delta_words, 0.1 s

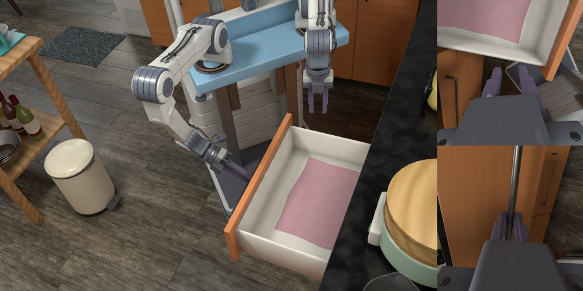R -79 1136 864, 76 54 -37, -48 84 24, 10. L 148 952 968, 0 100 0, -98 0 18, 27. Camera 1889, -12 74 67, 99 16 0

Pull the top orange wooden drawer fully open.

R left 34 down 1 away 16 cw 1 close 10 L left 20 down 3 near 31 cw 11 close 6
